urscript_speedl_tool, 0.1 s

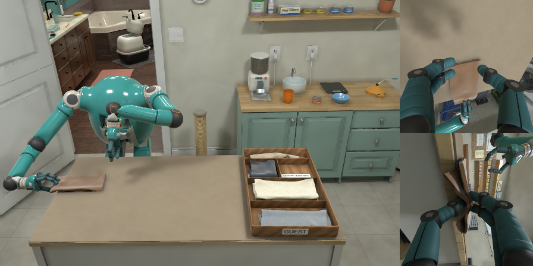R -741 1068 1456, 100 -2 -5, -2 -100 1, 0, tips 0 -8 144, 12 9 145, -12 9 145. L -448 943 1487, -9 95 -29, -6 -30 -95, 39, tips 0 28 146, 12 -27 147, -12 -27 147. Base. Camera 1878, -2 48 87, 100 3 0

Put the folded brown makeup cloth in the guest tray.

speedl(in_tool([0.004, 0.090, 0.020, 0.48, -0.04, -0.01]), a=5) # right
rq_move(255) # right
set_thumb([0.000, 0.000, 0.000]) # right
set_index([0.000, 0.000, 0.000]) # right
set_middle([0.000, 0.000, 0.000]) # right
speedl(in_tool([0.060, -0.014, -0.025, 0.00, -0.05, 0.11]), a=5) # left
rq_move(177) # left
set_thumb([0.000, 0.000, 0.000]) # left
set_index([0.000, 0.000, 0.000]) # left
set_middle([0.000, 0.000, 0.000]) # left
set_base([0.000, 0.000, 0.00])
